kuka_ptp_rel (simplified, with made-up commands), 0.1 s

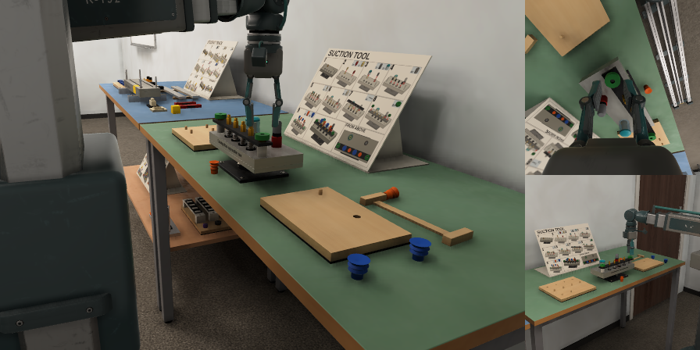R joints 62 95 35 35 -1 -96 141, 291 -465 947, -2 1 -100, 40 92 0, 37. Torso joints 638. Base. Camera -490 -168 1109, 89 -34 -32, -35 -94 2

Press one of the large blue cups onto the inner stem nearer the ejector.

; hold
